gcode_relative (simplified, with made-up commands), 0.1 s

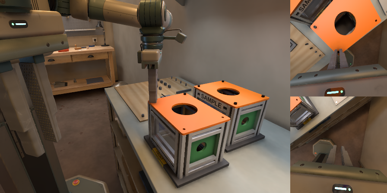R 466 -281 273, 0 0 -100, 0 -100 0, 20. L 527 81 185, 0 0 -100, 15 -99 0, 9. Base. Camera 671 -416 422, -30 86 -41, 95 32 -3

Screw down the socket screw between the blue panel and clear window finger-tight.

T2 G91 G1 X0.0 Y0.0 Z0.0 A0.0 B0.0 C-12.3 S0.0
